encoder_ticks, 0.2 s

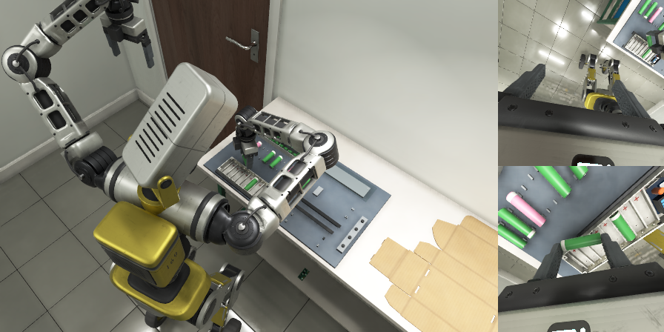R joints 102 20 -110 99 -81 73 121, 422 -47 73, 0 0 -100, -73 -69 0, 64. L joints 163 44 -126 85 -44 115 -145, 344 283 448, 0 0 -100, 0 -100 0, 110. Torso joints 377. Base. Camera -281 -384 1076, 54 25 -80, 44 -90 2
3212,2280,793,3171,1129,2875,3430,64,3900,2551,619,3017,1548,3358,402,110,377,0,0,2048

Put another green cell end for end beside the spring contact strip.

3225,2277,780,3199,1137,2859,3658,54,3900,2552,619,3019,1548,3358,402,110,377,0,0,2048
